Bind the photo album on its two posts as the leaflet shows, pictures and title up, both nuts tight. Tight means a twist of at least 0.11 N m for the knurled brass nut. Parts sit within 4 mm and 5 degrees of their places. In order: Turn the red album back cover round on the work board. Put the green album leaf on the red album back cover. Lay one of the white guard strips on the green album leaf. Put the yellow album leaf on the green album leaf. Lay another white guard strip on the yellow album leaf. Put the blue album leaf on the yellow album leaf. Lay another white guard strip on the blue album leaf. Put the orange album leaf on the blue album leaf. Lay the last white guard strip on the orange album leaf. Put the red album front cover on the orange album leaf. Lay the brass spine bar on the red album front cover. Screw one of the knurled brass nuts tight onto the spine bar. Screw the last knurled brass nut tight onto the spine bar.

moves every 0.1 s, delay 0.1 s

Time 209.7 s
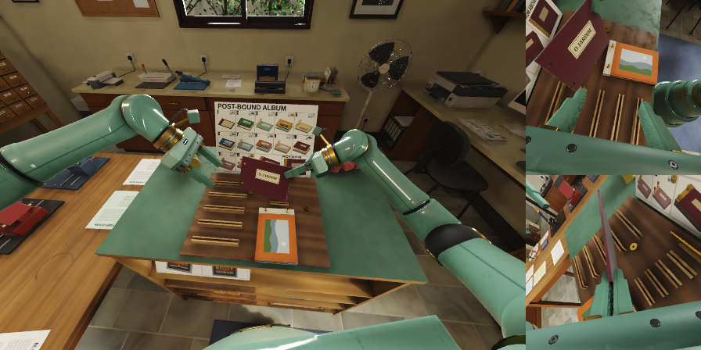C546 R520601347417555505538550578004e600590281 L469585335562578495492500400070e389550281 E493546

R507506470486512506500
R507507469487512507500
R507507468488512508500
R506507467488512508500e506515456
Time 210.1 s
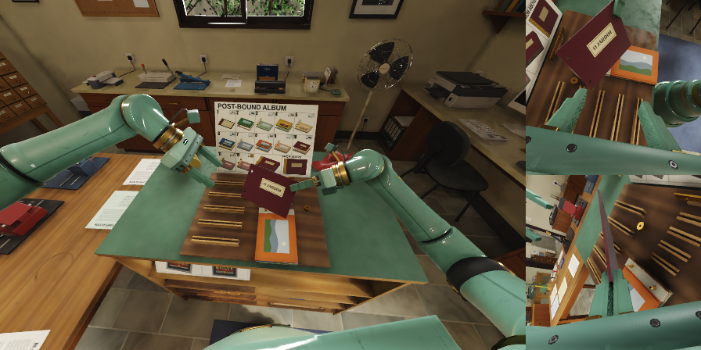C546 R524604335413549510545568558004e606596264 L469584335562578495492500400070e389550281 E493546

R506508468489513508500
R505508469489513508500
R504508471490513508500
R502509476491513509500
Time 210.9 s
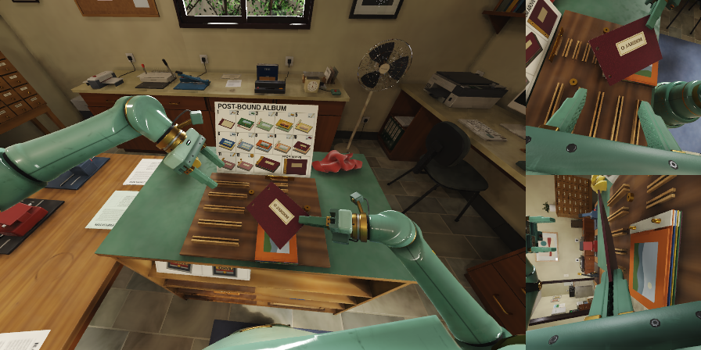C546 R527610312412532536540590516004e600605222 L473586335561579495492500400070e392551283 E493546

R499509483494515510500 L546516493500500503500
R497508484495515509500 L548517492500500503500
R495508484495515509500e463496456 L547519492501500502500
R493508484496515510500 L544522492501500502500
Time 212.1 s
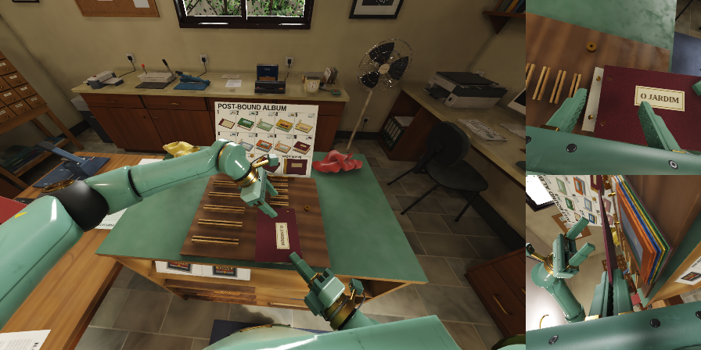C546 R518620292442510581500599487004e556591179 L511611329556583495491500400070e418564293 E493546

hold
hold
R500501503
R500502506500501500500
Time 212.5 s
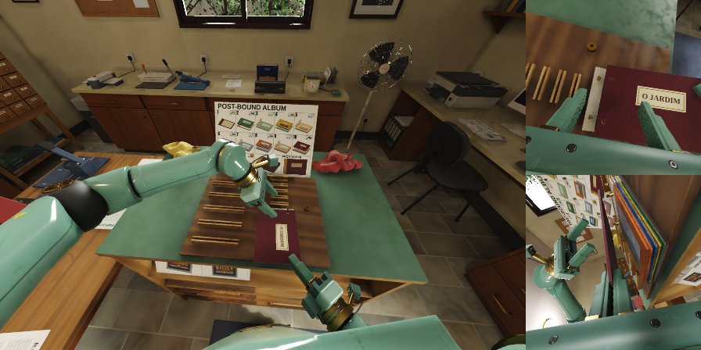C546 R518620292443510581499599487004e555591179 L511611329556583495492500400070e417564293 E493546

R501503510
R501504512
R501506510
R501507505
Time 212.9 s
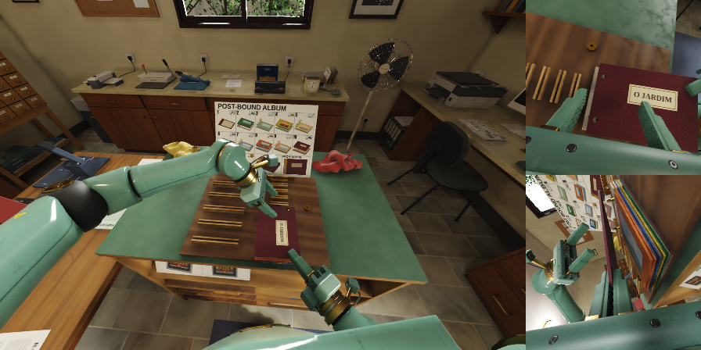C546 R518621296444510582499599487004e555595183 L511611329556583495492500400070e417564293 E493546

R500509502
R500510500
R500508499
R500507499
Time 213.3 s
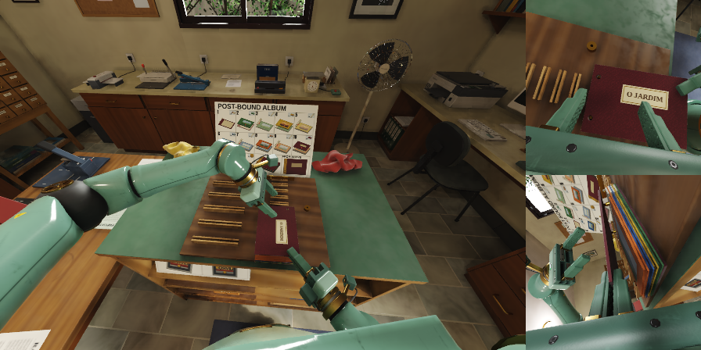C546 R519624297444511582499599487004e555596184 L511611329556583495492500400070e417564293 E493546

hold
hold
hold
R500501500500500500516
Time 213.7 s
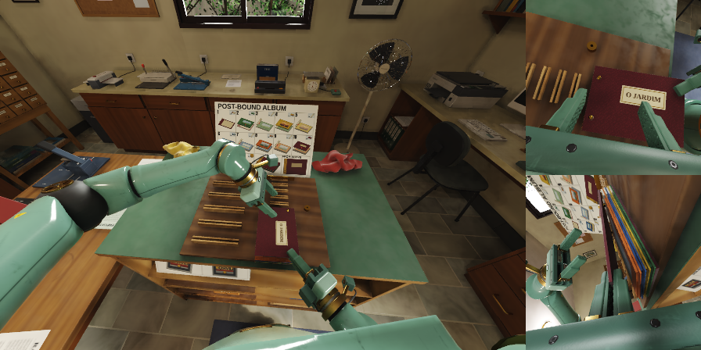C546 R519625297444511582499599487004e555596184 L511611329556583495492500400070e417564293 E493546

hold
hold
hold
R503502495
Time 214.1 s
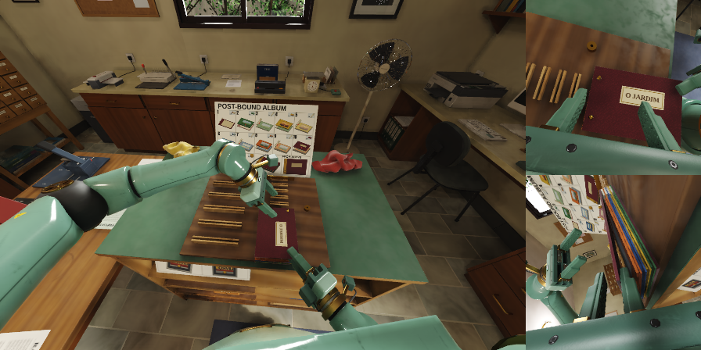C546 R519625298444511582499599487020e555596184 L511611329556583495492500400070e417564293 E493546

R507502488
R517500481
R529499475
R534495478501499499500
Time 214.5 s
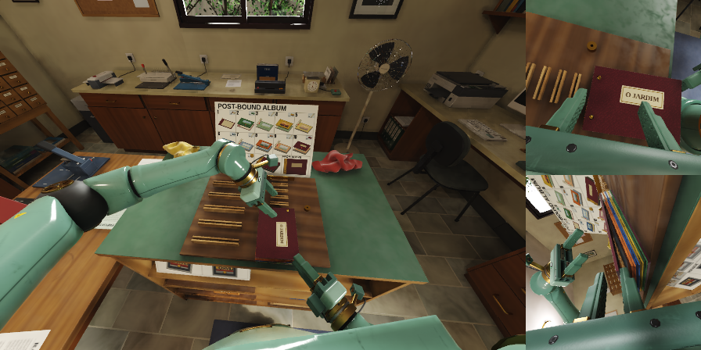C546 R526625290444511582499599486020e558591179 L511611329556582495491500400070e418564293 E493546

R532489488503496496500
R523481498506493494500
R512476505508491491500
R504478511509489489500e531507511
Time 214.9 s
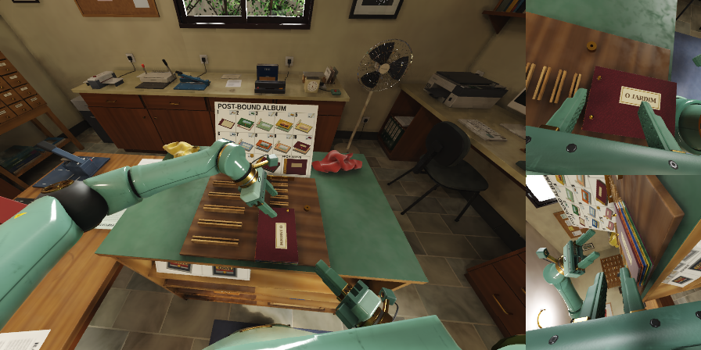C546 R536617288437510577509599494020e570588177 L511611329556583495492500400070e417564293 E493546

R500485517509488489500
R499492523509488489500
R498497526510489488500
R498499527510489488500
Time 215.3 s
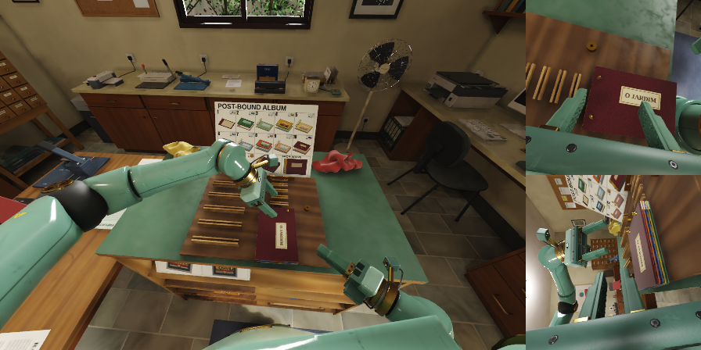C546 R536612297426512566526596511020e584596189 L511611329556583495492500400070e417564293 E493546

R498499527509488488500
R499500527509488488500
R499500528509488488500
R498500527509488489500
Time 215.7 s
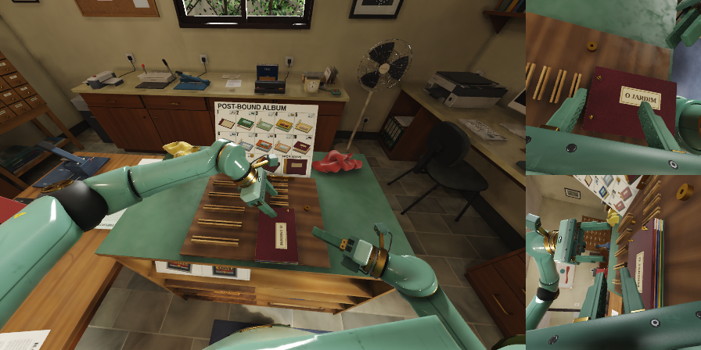C546 R535611310418518554539587530020e597602209 L511611329556583495492500400070e417564293 E493546

R499500527509488488500
R499500527510489488500
R499500527510489488500
R500500527509488488500
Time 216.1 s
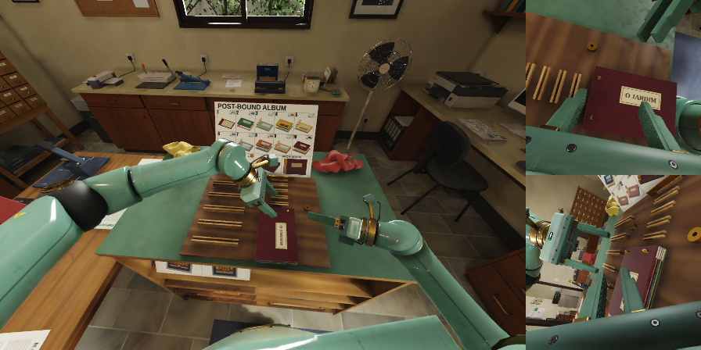C546 R534611322413526542546573550020e605602230 L511611329556583495492500400070e417564293 E493546

R500500528509488488500
R499502528509488488500e506492546
R497505528509488488500
R496507528509488488500
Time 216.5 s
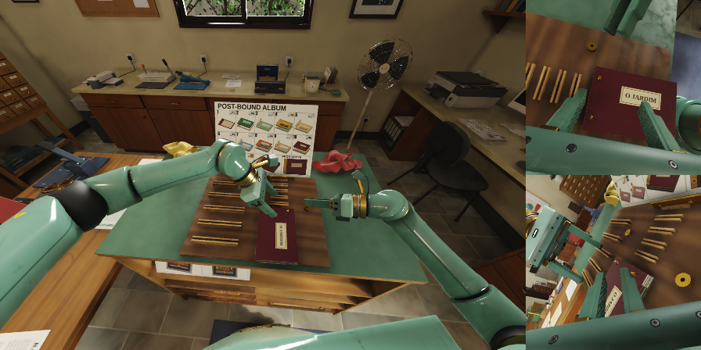C546 R534612334412537530547557568020e608599250 L511611329556583495492500400070e417564293 E493546

R496508528510489488500
R497509528510489488500
R496509528509488488500
R496509529509488488500
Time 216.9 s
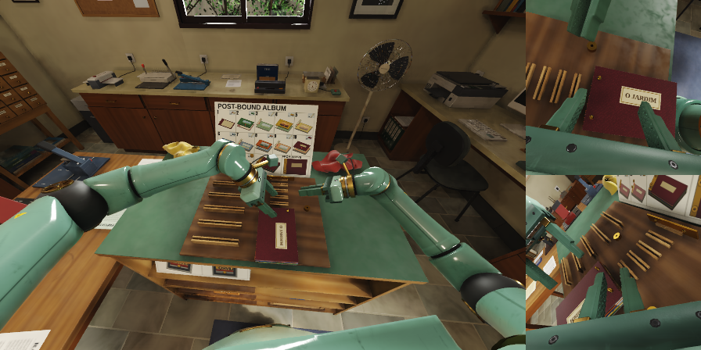C546 R532615347415549520541538583020e606594269 L511611329556583495492500400070e417564293 E493546

R496509529509489488500
R496509529510489488500
R496509528510489488500
R496509529510489488500
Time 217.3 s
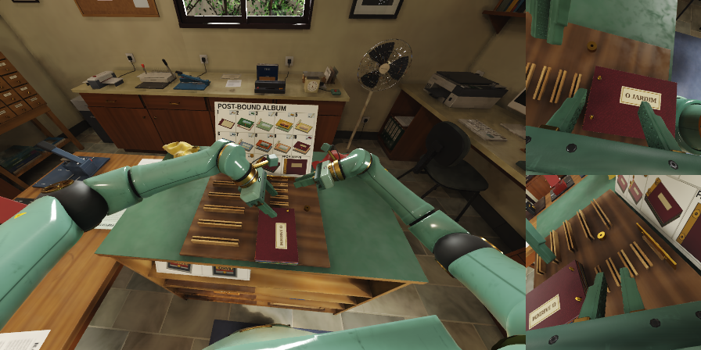C546 R530619360422561513531519593020e599588284 L511611329556583495492500400070e417564293 E493546

R496509530509488488500
R497509530509488488500
R497509529510489488500
R497508525509491490500
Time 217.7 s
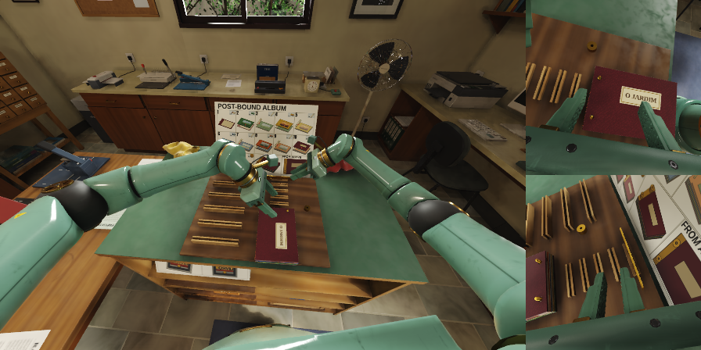C546 R529623373431572509515502599020e587579298 L511611329556583495492500400070e417564293 E493546

R498506518506494493500
R499503510503497495500
hold
hold
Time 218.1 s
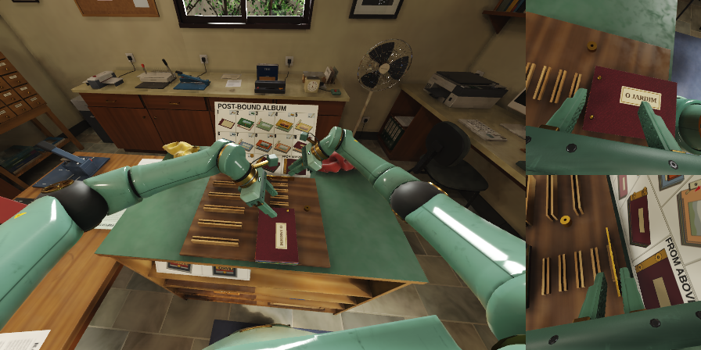C546 R529624378436577509508496600020e581575303 L511611329556583495492500400070e417564293 E493546

R500501500501500500500
hold
hold
R500504500
R500508499
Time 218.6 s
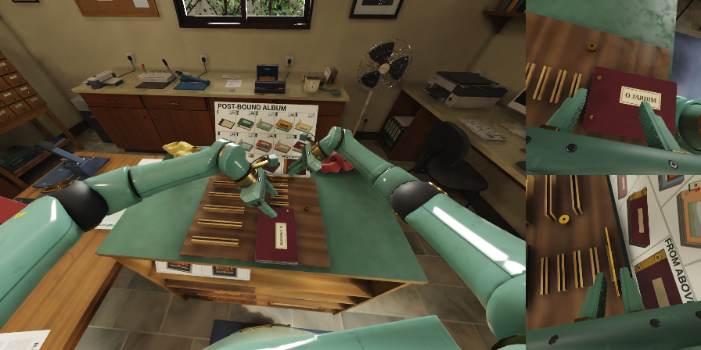C546 R529624378436577509508495600020e581575303 L511611329556583495492500400070e417564293 E493546

R500514499
R500518500
R499520500
R500518500
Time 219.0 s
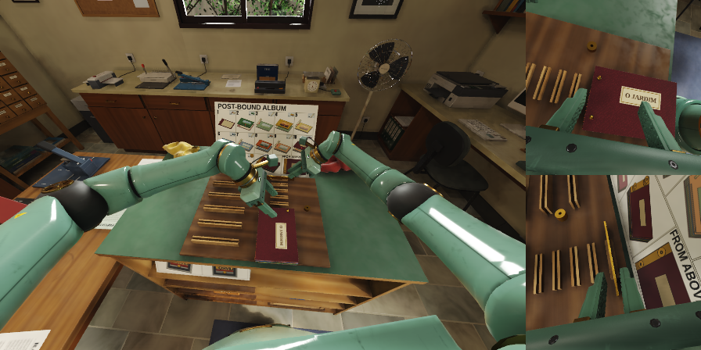C546 R528630378436576509508495600020e578577303 L511611329556583495492500400070e417564293 E493546

R500513500
R500508500
R500504500
hold
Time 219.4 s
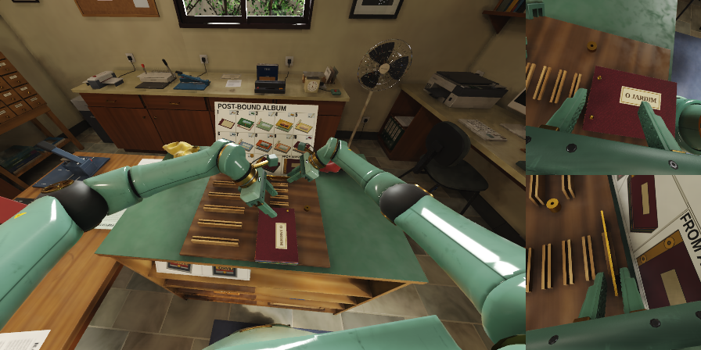C546 R528635378436576509508495600020e576577303 L511611329556583495492500400070e417564293 E493546

hold
R500501500500500500481 L500501499500500500475
hold
hold
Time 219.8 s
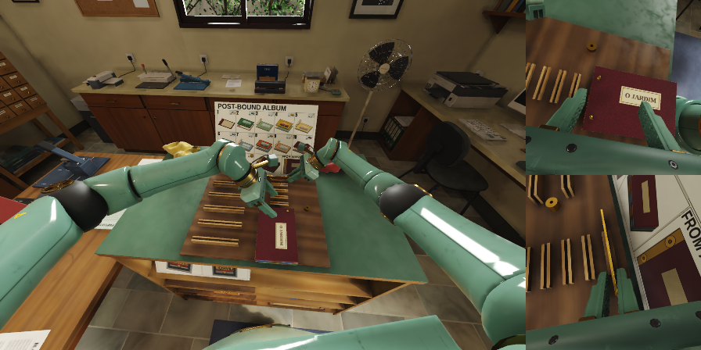C546 R529635378436576509508495600003e576577303 L511611329556583495492500400045e417564293 E493546

hold
R500498500
R500493500
R500487498498501501500
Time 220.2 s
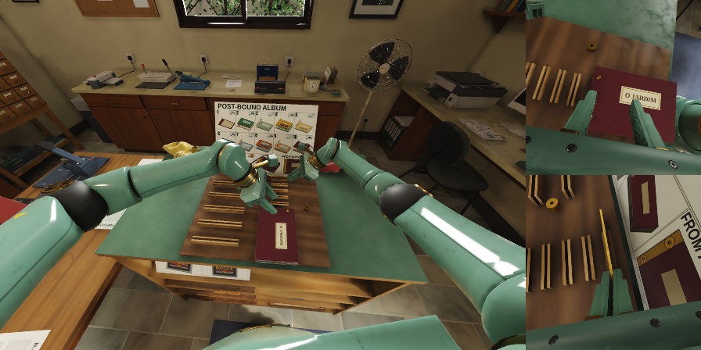C546 R528634378436577509508495600003e577577303 L511611329556583495492499400045e417564293 E493546

R499481494496503502500
R498480487494506503500e521506490
R498484479491509504500e523511485
R497487474488511506500e524512482 L500500500501500500500
